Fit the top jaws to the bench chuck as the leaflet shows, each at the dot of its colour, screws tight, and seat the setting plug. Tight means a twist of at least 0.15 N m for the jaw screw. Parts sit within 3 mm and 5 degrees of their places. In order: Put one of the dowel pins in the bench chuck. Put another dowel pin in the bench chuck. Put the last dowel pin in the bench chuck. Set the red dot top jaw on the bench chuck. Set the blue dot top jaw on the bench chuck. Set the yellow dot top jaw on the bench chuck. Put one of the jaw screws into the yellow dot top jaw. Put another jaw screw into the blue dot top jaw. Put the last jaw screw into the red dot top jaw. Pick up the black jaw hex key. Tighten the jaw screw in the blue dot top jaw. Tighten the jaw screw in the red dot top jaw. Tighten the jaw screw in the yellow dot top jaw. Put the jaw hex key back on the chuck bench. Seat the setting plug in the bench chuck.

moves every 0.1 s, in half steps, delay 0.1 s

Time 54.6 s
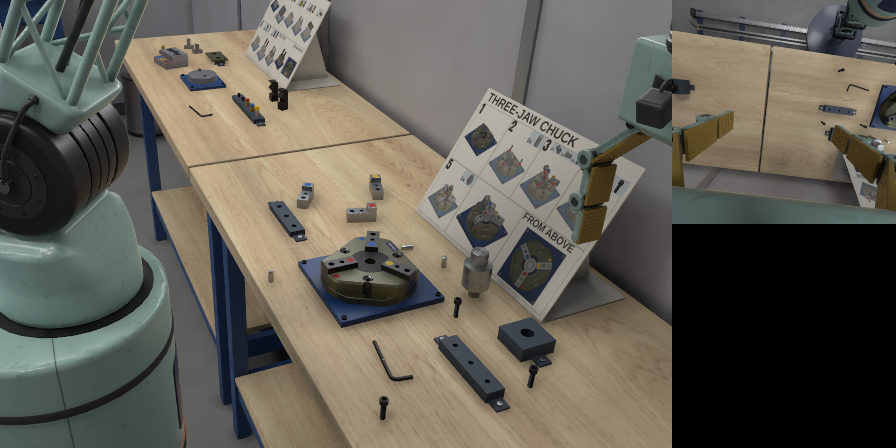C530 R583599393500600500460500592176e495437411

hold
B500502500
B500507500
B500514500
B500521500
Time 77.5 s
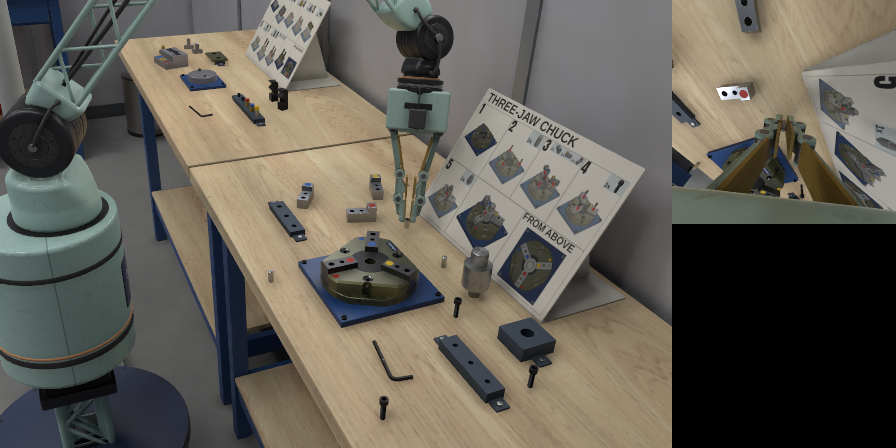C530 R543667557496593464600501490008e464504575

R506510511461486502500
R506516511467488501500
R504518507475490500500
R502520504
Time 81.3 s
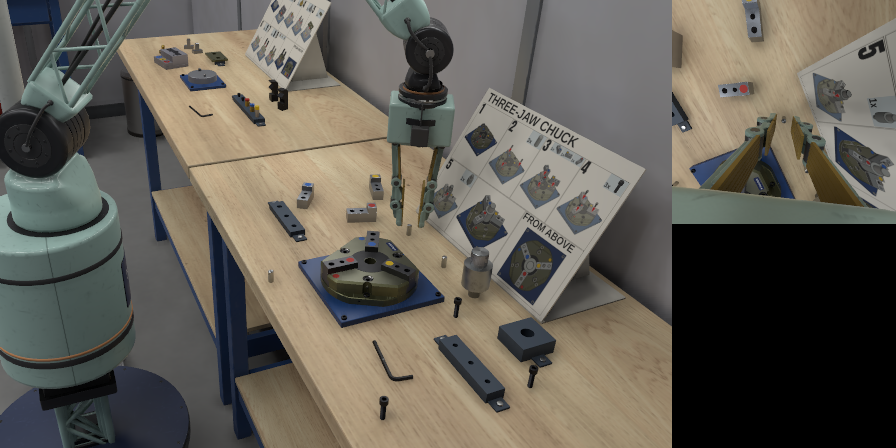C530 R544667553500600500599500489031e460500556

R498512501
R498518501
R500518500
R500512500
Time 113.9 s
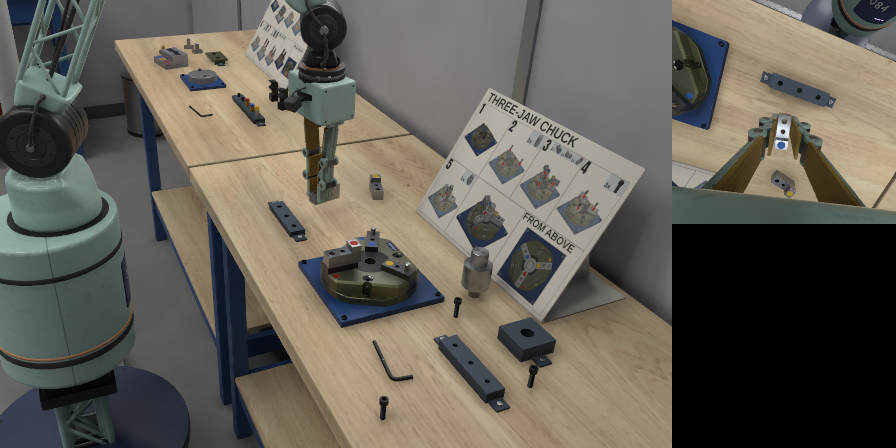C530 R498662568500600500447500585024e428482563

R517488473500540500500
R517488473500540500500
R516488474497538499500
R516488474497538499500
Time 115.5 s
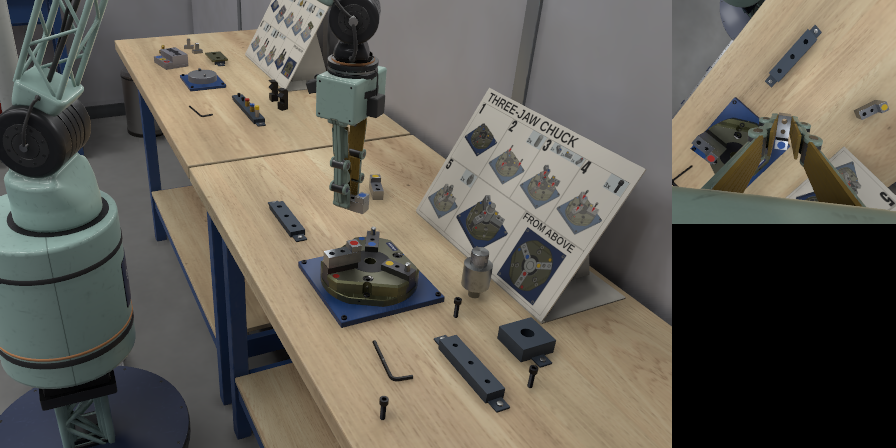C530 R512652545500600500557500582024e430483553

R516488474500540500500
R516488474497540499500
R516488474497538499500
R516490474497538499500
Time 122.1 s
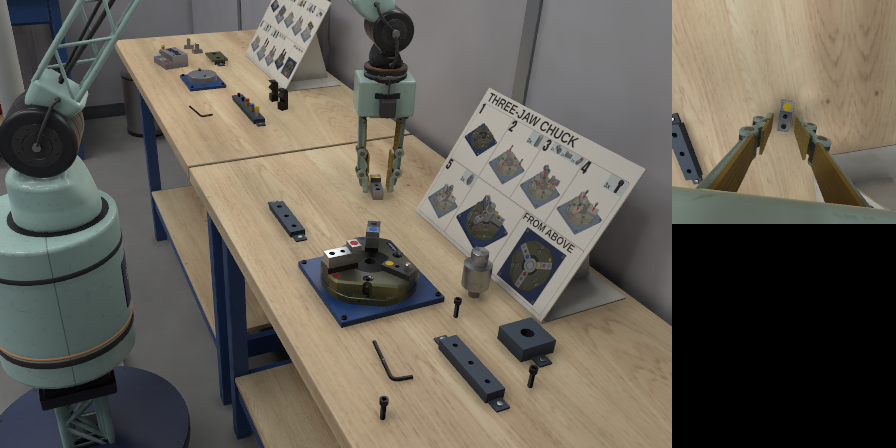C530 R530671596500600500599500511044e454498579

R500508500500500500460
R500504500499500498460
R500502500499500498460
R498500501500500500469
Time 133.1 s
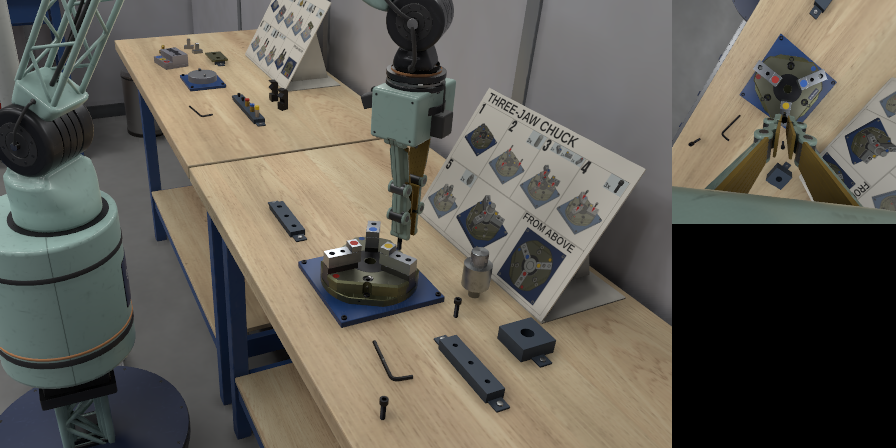C530 R534644500500600499559501581010e442492532

hold
R502500499
hold
hold
hold
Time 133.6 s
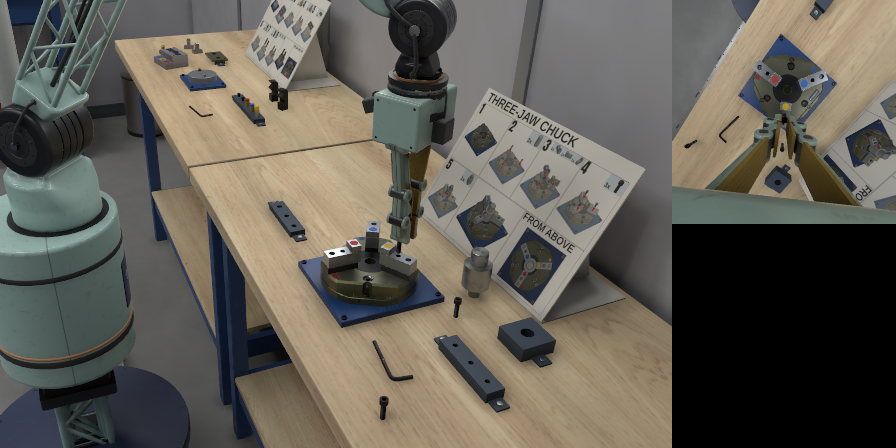C530 R534644500500600500559500581010e443492532

R502502499
R502506499
R502510499
R500514500
R500518500
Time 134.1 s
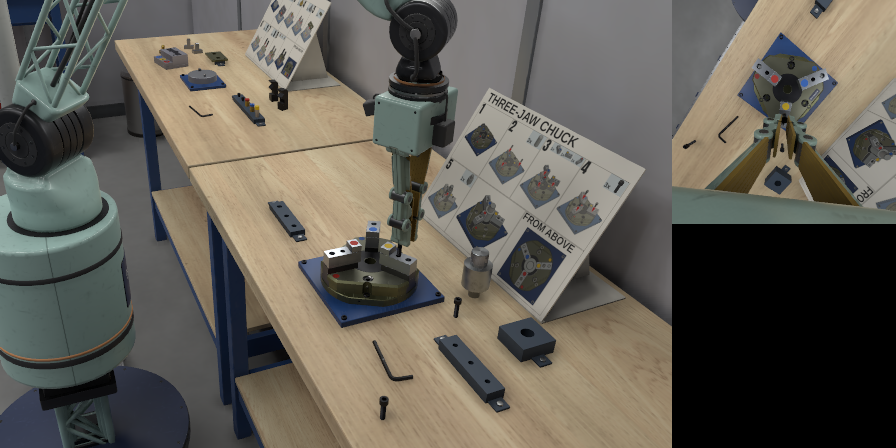C530 R534646499500600500559500581010e444493532

R500520500
R500514500
hold
hold
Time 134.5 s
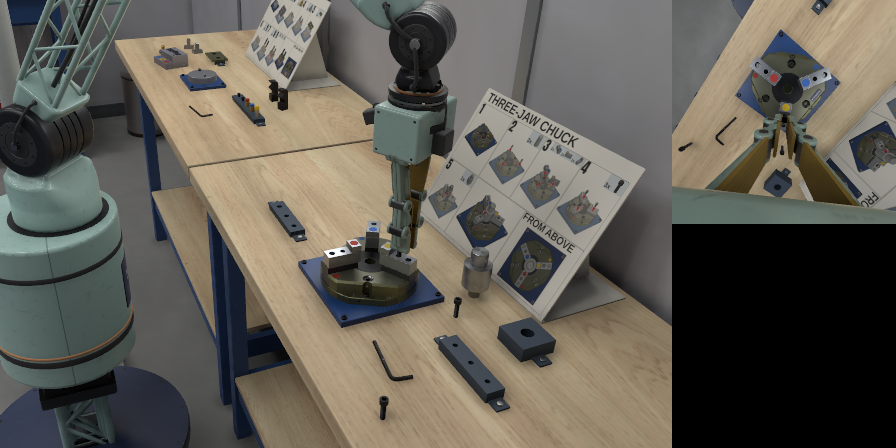C530 R534649499500600500559500581010e445494531

R500508500
R498516501
R500518500
R500512500500500500516
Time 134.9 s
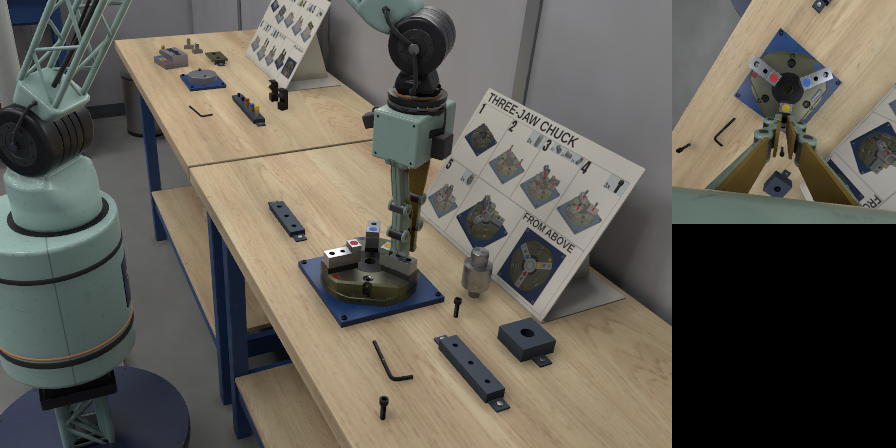C530 R534652499500600500559500581011e447494531

R500506500
hold
hold
R500494500
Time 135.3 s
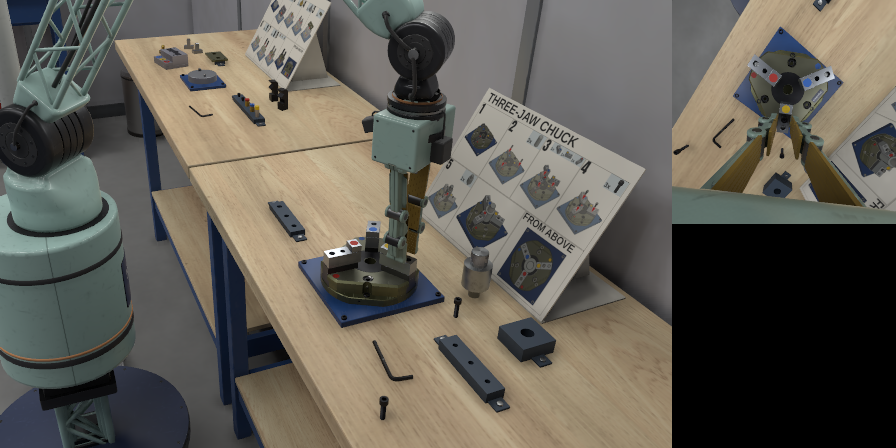C530 R534652500500600500559500581027e447495531

R501478497500502500500
R498460488500508500503
R491458453500518500500
R486472417500526500500
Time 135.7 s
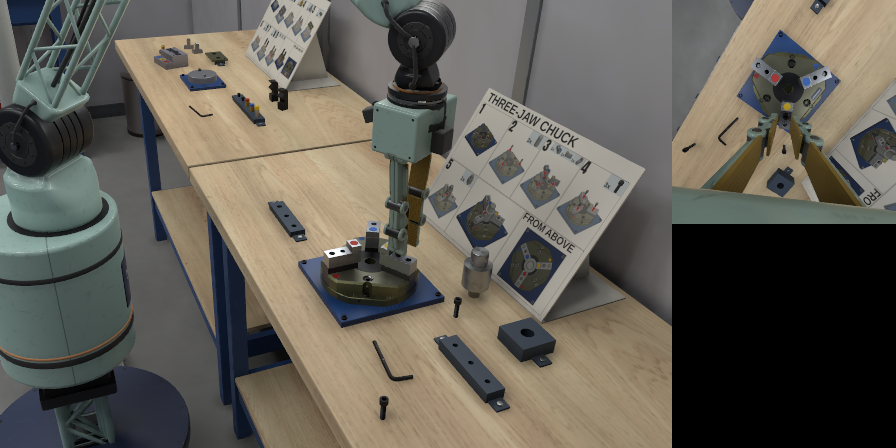C530 R534646496500600499564500577027e443493530

R482494392501530502500
R481514386501530502500
R482526383500530500500
R481530386497528499500
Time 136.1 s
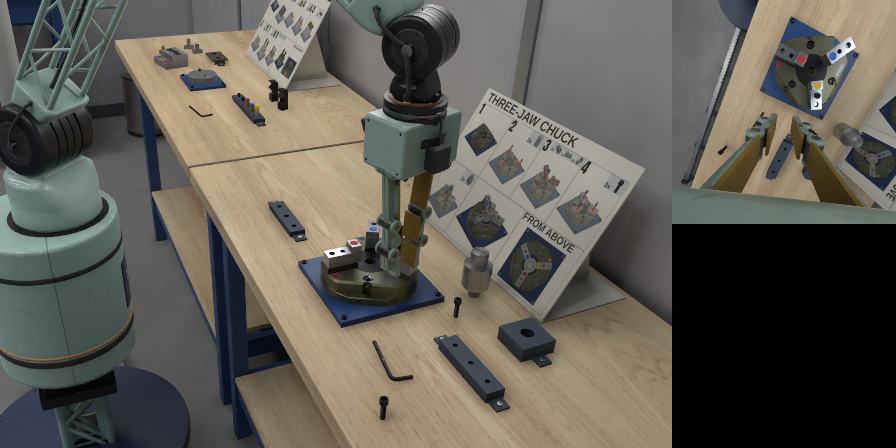C530 R530647473500600501579499562030e444496517

R481528386496528500500
R481532386496528500500
R480532384496530500500
R481532386496530500500
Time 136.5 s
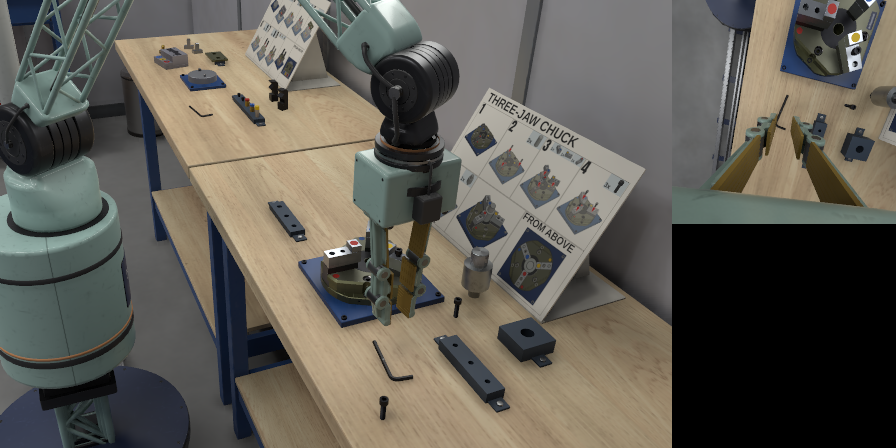C530 R526653449500600502590499544030e445502504

R483534389496528500500
R484536400496524500500
R487536428496518500500
R494532458496510500500
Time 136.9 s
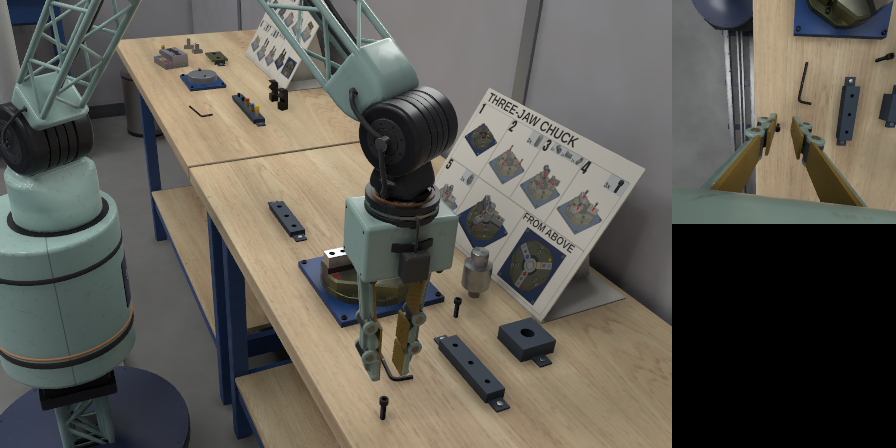C530 R523660430500600502596500528030e447510491

R498522483
R500512496
hold
hold
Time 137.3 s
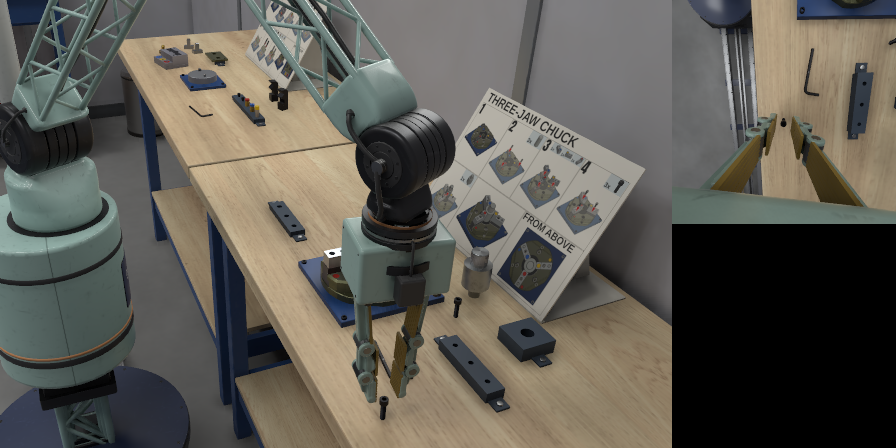C530 R522663427500600500596500526030e448511489

hold
R498506501500490500500
R498510501500480500500
R498514501500484500500
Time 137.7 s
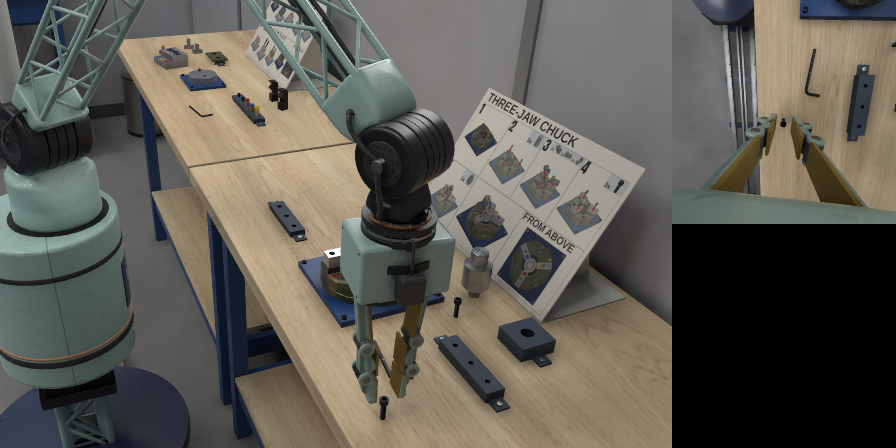C530 R522664427500600500594500533030e448512489

R501514502
R500512500
R500508500500500500470
hold
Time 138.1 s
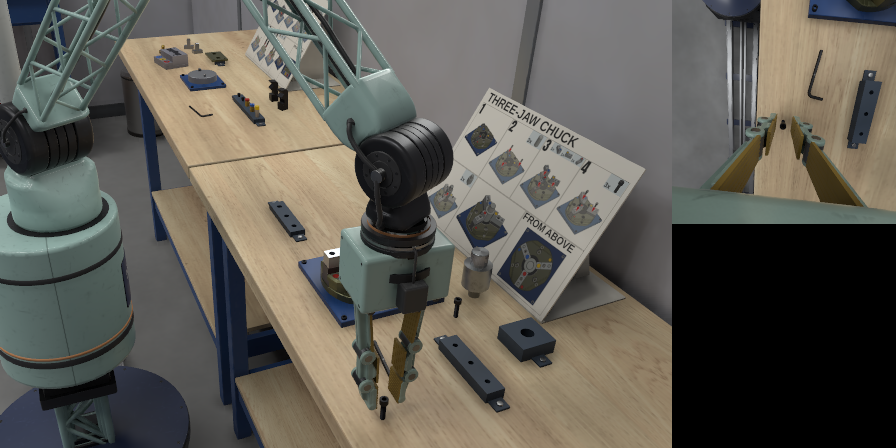C530 R522667428500600500593500535030e449513489

R500502500
hold
hold
hold
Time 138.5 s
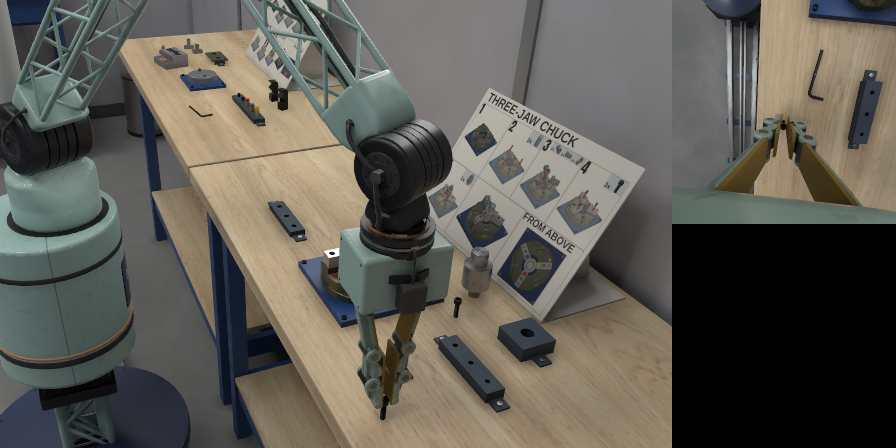C530 R522667428500600500594500535011e449513489

hold
hold
R500486513500502500500
R501470531500504500500
R501456563500508500500
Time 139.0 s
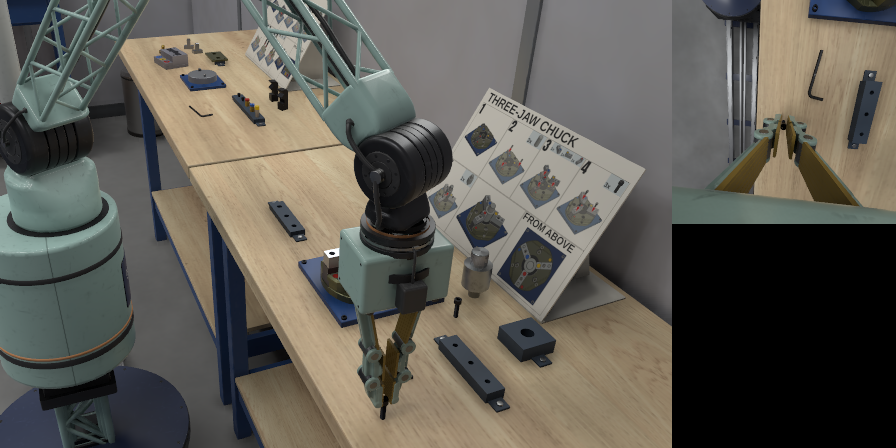C530 R522665429500600500594500535010e448510491

R502454589500512500500
R501456610501514502500
R501460614501514502500
R503466614504514503500
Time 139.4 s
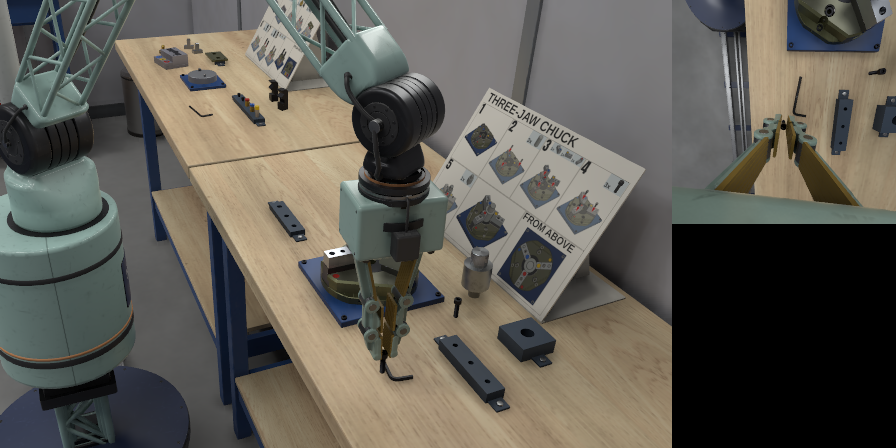C530 R522656448501600498597500526010e443500506

R501466614505514502500
R501464614505516502500
R501464614505516502500
R504464615505514502500
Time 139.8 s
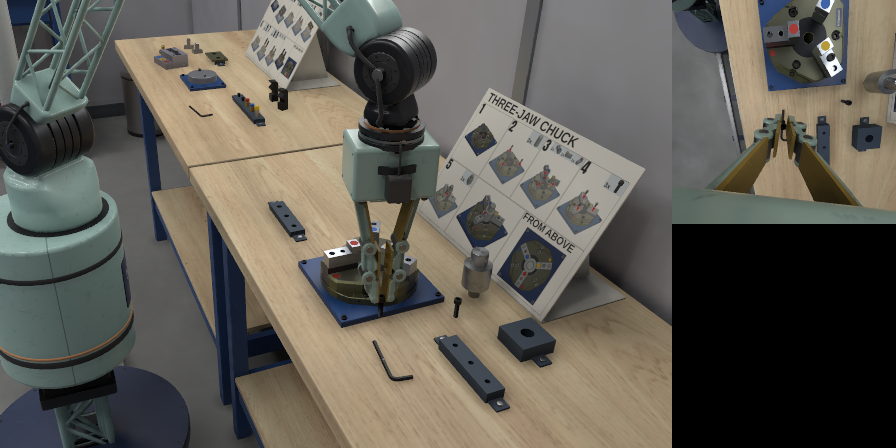C530 R523649472501600498599500515010e439492520

R501466614505514502500
R501464614504514500500
R501466614504516500500
R502466616505516502500
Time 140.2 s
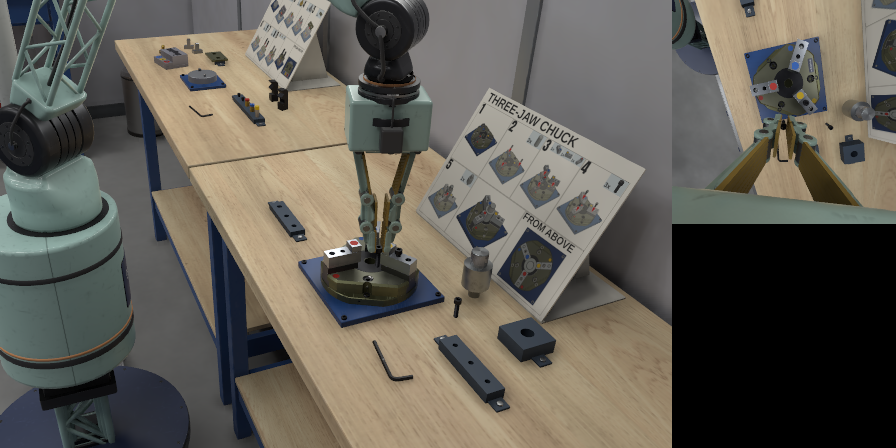C530 R523641496501600498600499505010e433486534

R504474615504516503500
R503494609504516503500
R503516597504514500500
R501534563506510499500
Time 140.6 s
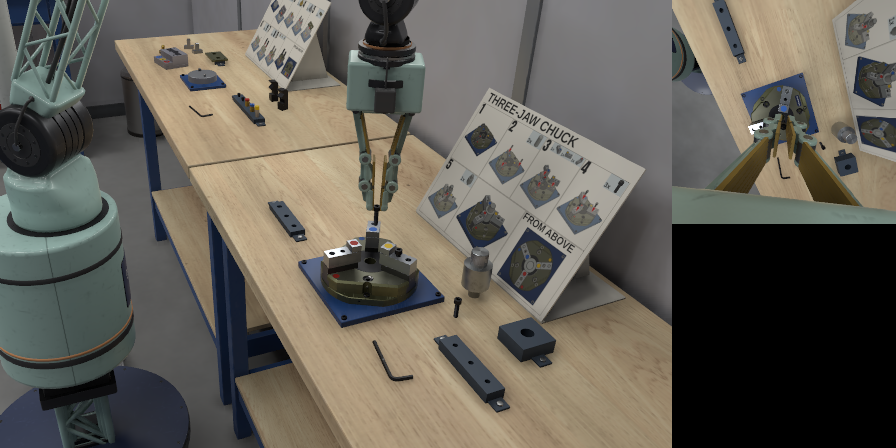C530 R523638519500600498600500493010e431484544

R500538527
R502528504
R502514499
R501504497500502500500
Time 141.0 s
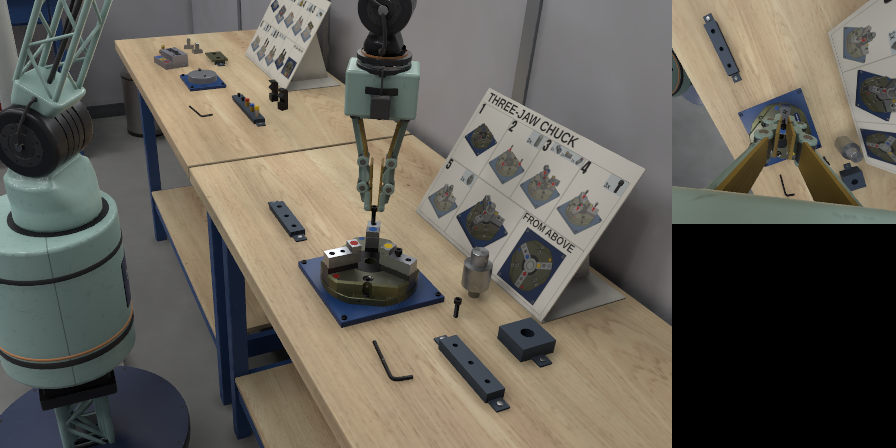C530 R523644525500600500599500490010e434485544

hold
hold
hold
hold
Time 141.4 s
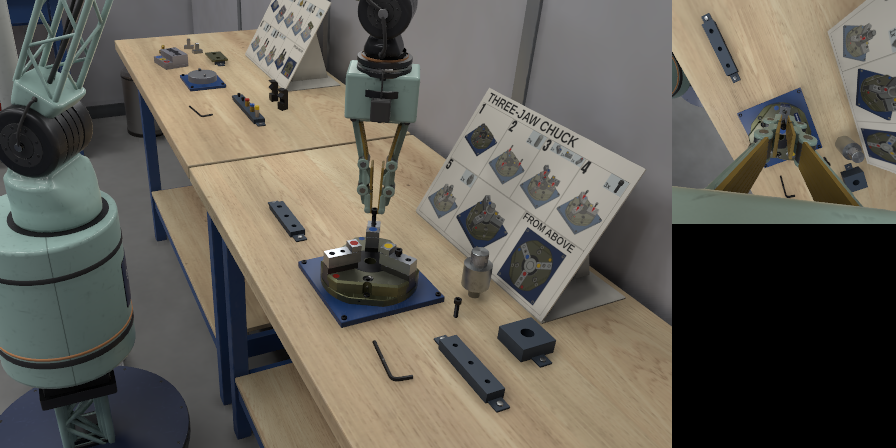C530 R523645524500600500599500489010e434485544

R501504502
R501506502
R500510500
R498512501
R500518500
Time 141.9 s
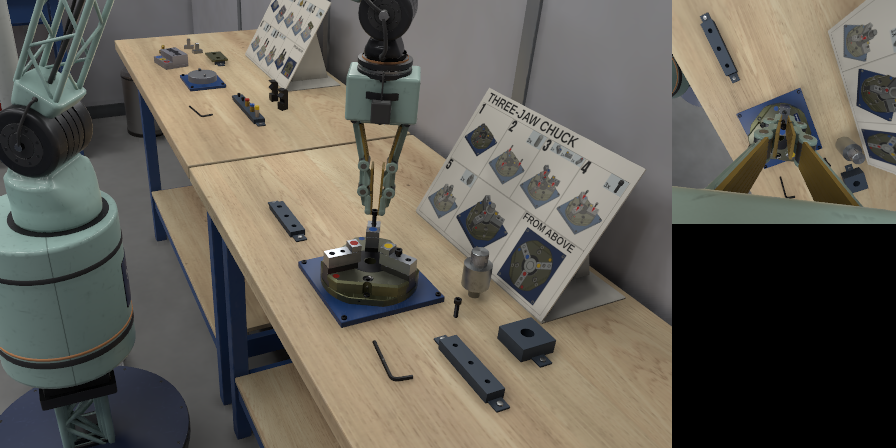C530 R523646525500600500599500489010e435486544

R500520500
hold
R500504500
hold
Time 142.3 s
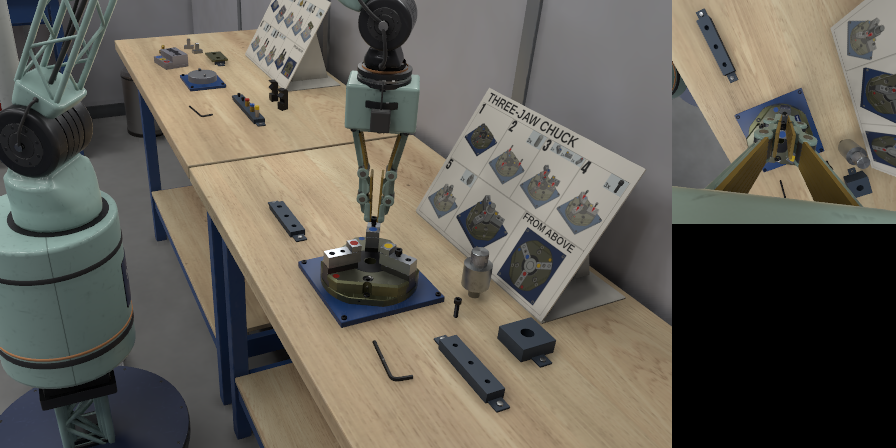C530 R523649525500600500599500489010e437487544

hold
R498508501
R499516498
R499518498
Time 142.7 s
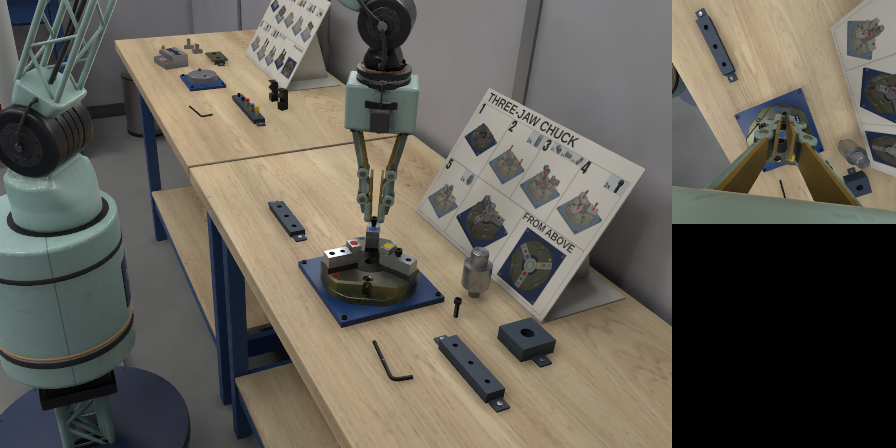C530 R523650525500600500599500489010e437487544

R500512500500500500516
R500506500
hold
hold
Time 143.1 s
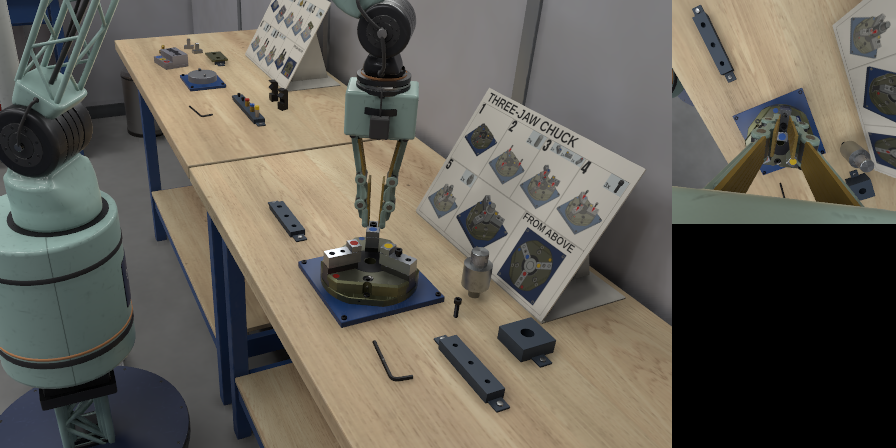C530 R523652524500600500599500489027e438488543

R500496500
R502480499
R507462492
R528456467
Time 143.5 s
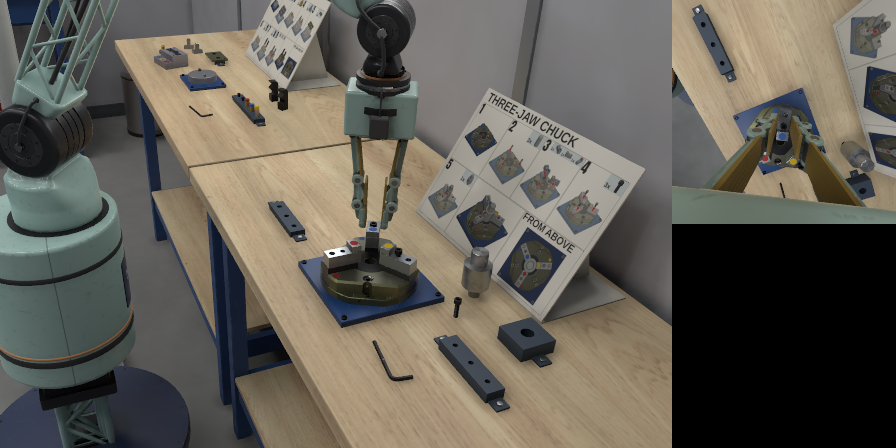C530 R523650524500600500599500489027e436487544

R550464440500502500503
R568486422
R573506415501502502500
R575522411500502500500
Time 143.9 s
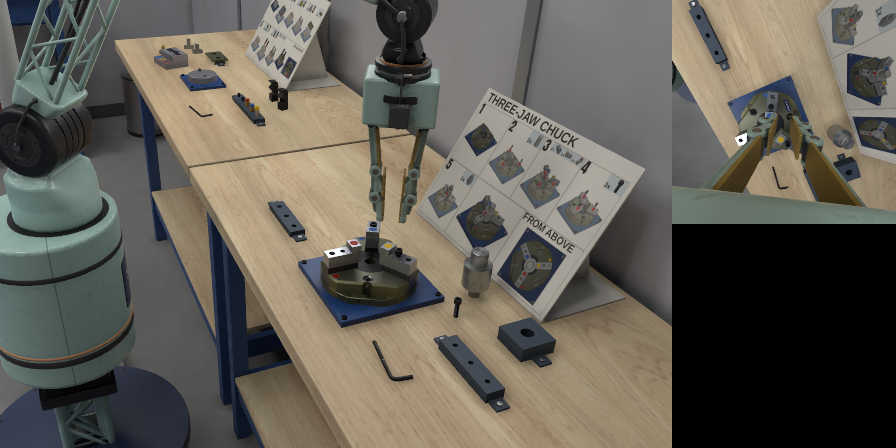C530 R534644512500600500599500488030e444492536

R574526412499504498500
R573530415
R569538417496502497500
R562552425496502497500
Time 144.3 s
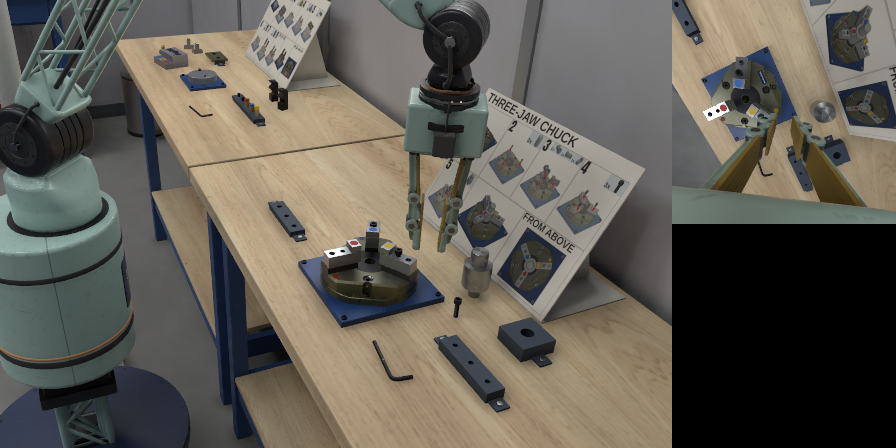C530 R549649494499600502599502486030e458503525

R550562440
R531562464
R512548485495502496500
R501526497
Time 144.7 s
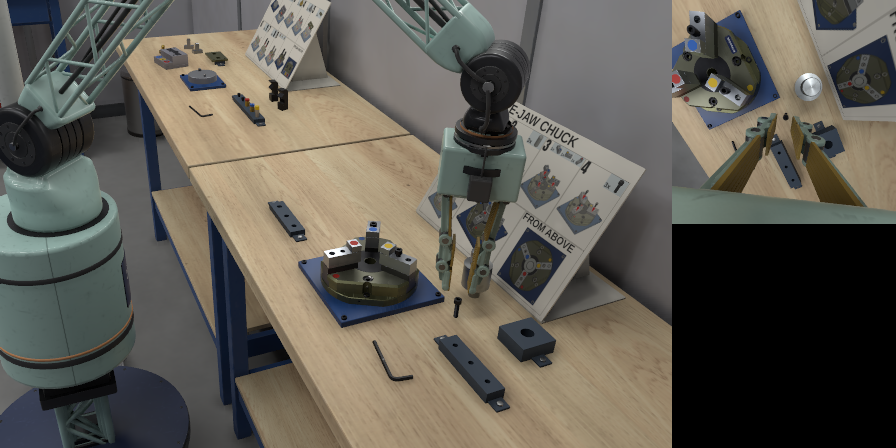C530 R557661484498600502599502485030e467512519

R500514500
hold
hold
hold
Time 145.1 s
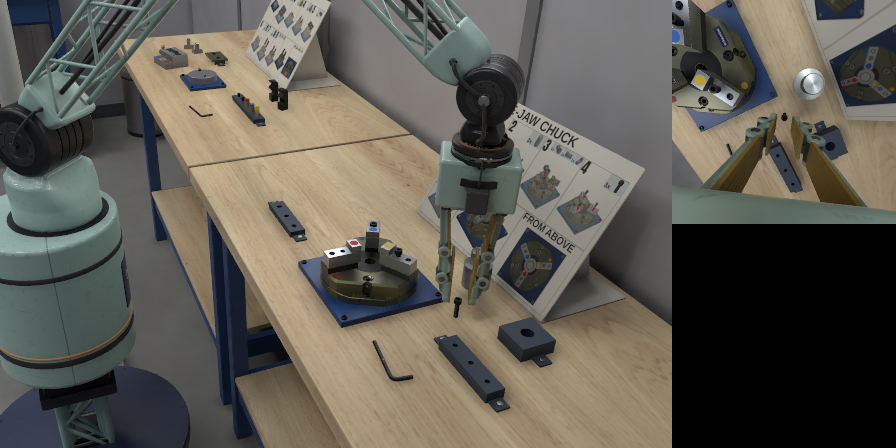C530 R557663484500600500599500484030e467512519

R500506500500502500500
R500510500500504500500
R500514500500504500500
R498514501
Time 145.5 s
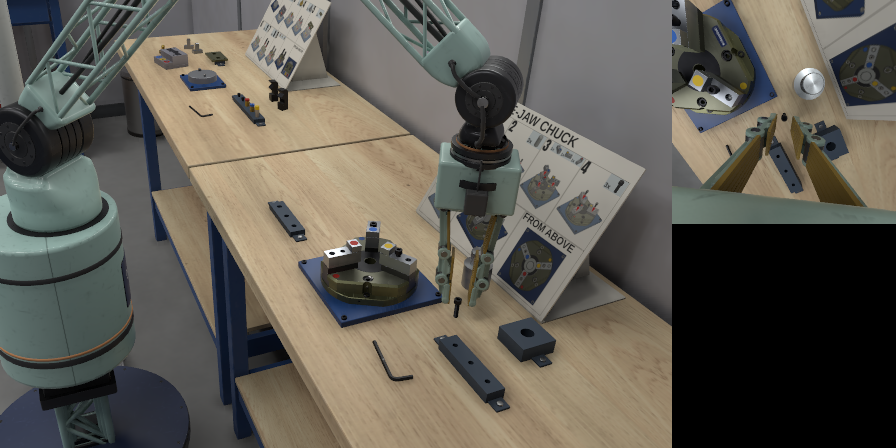C530 R557665484500600500598500483030e467513519

R500512500
R500506500500500500470
R500502500
hold
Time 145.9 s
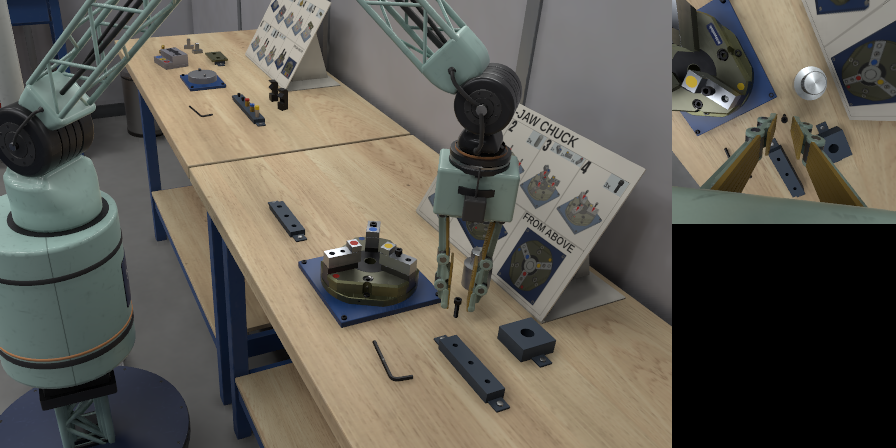C530 R557667484500600500598500482030e468513519

hold
hold
hold
hold
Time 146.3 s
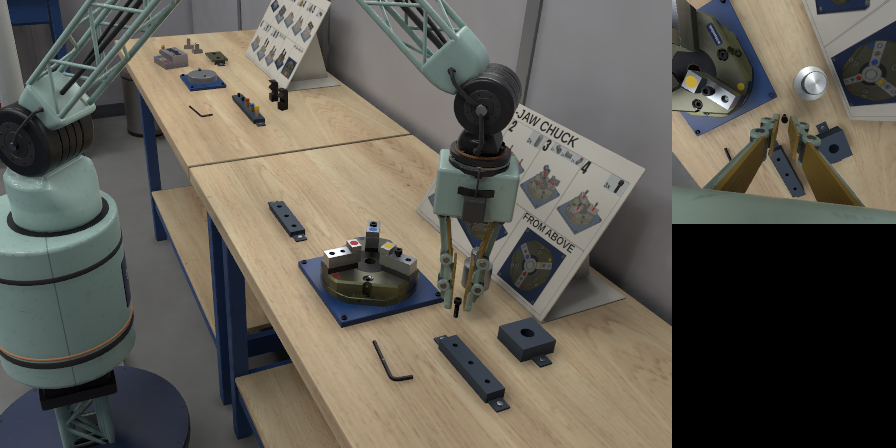C530 R557667484500600500598500482011e468513519

hold
hold
R497484499500504500500
R491466500500508500500
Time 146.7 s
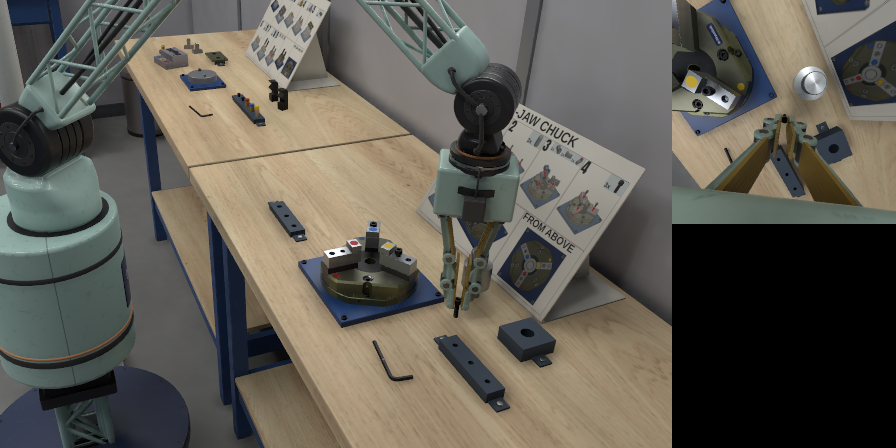C530 R557666484500600500598500481010e468513519

R469448501500518500500
R445444499500528500500
R428448499500534500500
R422458502501536502500
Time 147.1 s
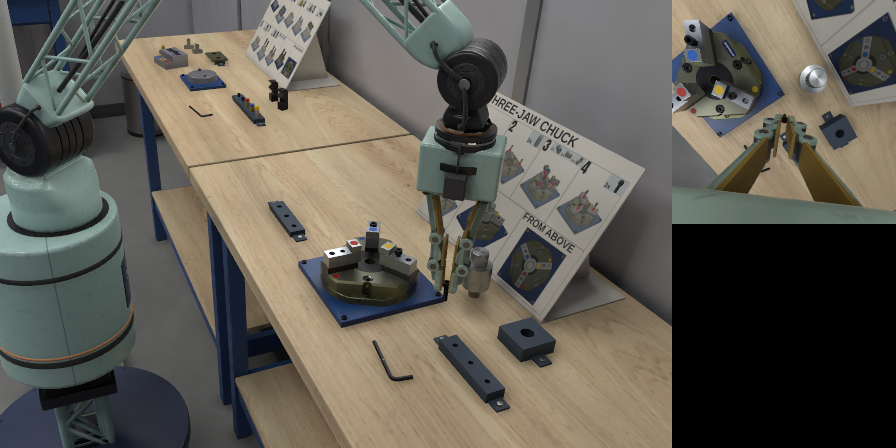C530 R547655484502600499593498464010e456503521

R422468507502536504500
R422468511503536505500
R425468516503536505500
R429470524502536504500
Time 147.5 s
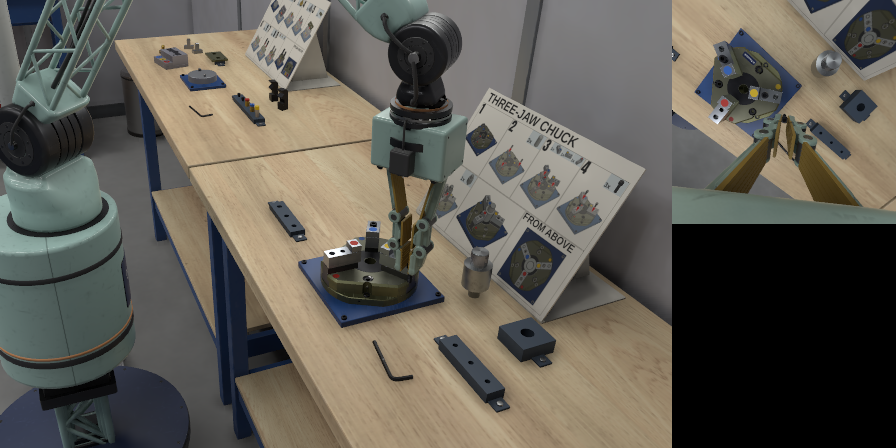C530 R531648486502600500581499441010e443494525

R433470532500536504500
R434468539500536504500
R436470547502536504500
R438474550502536504500
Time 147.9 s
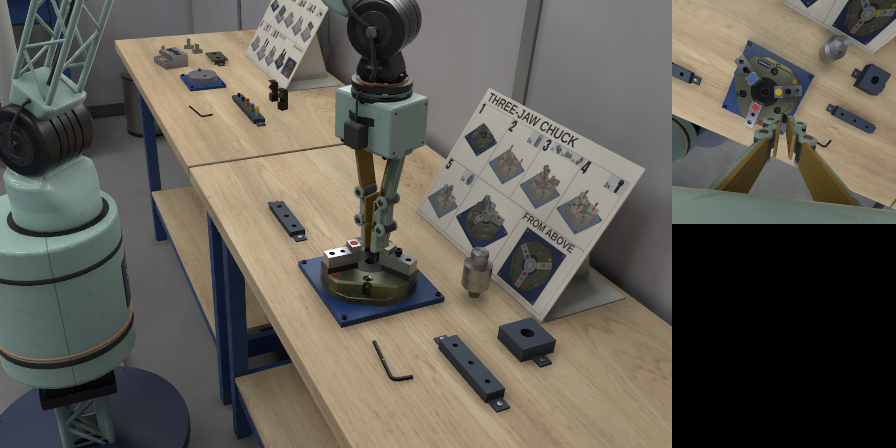C530 R518642493502600499562498422010e430486531

R443486550502536504500
R450500546503534505500
R467518531505524504500
R485528515504514503500
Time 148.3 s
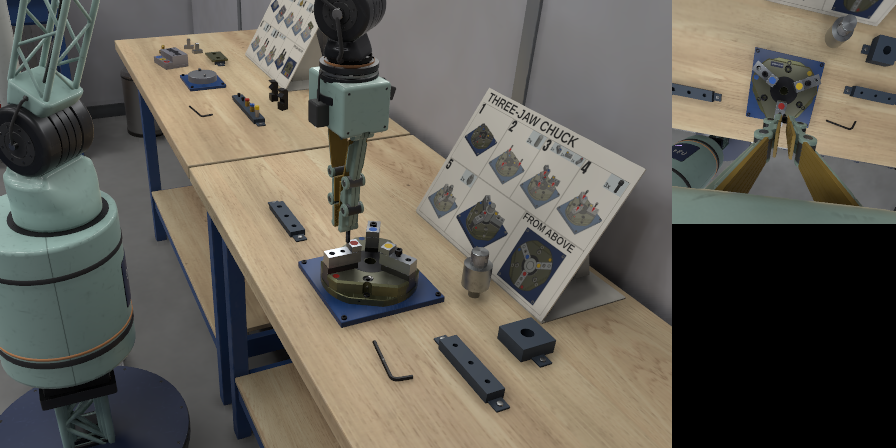C530 R507641502501600499543499410010e422481537

R499524503
R500512500
R500502500
hold
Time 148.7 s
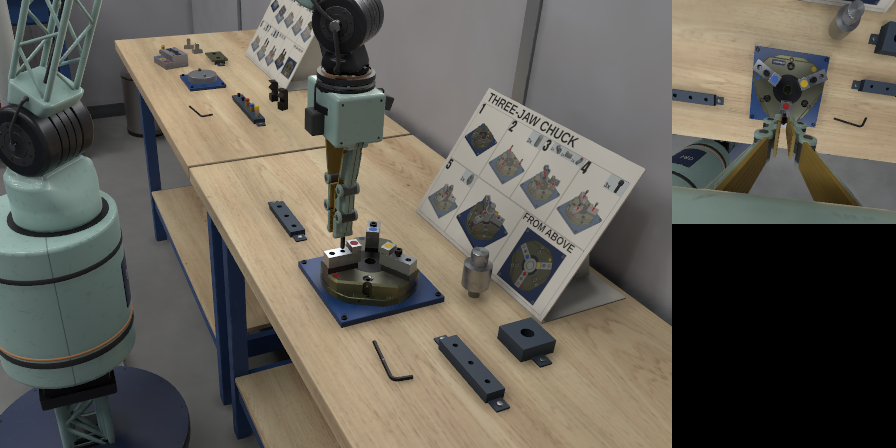C530 R507645502500600500540500409010e424482535

hold
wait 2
R500504500
R501506502
R501510502
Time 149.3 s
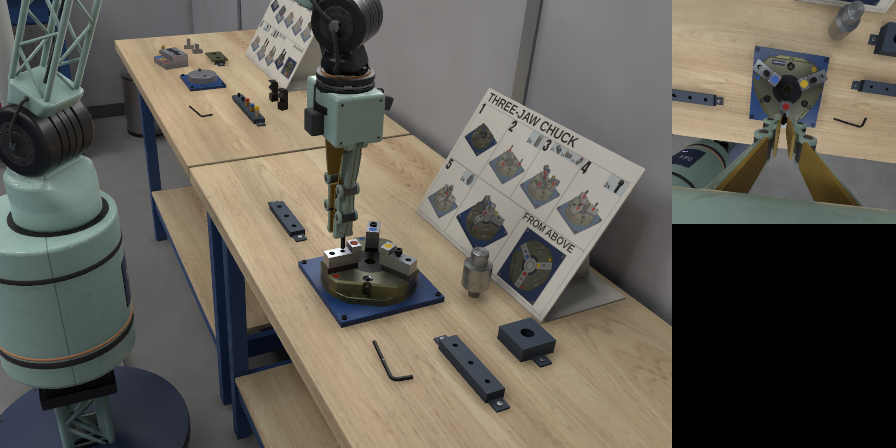C530 R507645503500600500540500409010e425483535

R500512500
R500518500
R500520500
R500514500
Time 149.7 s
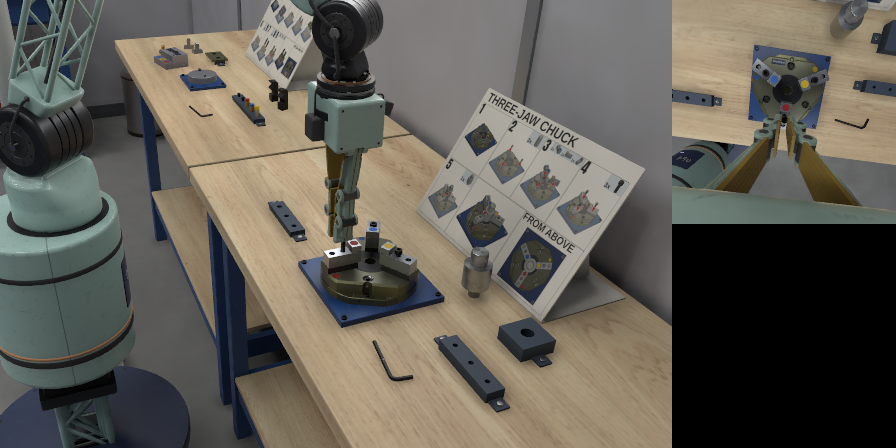C530 R507648503500600500540500409010e427484535

hold
hold
hold
R500508500
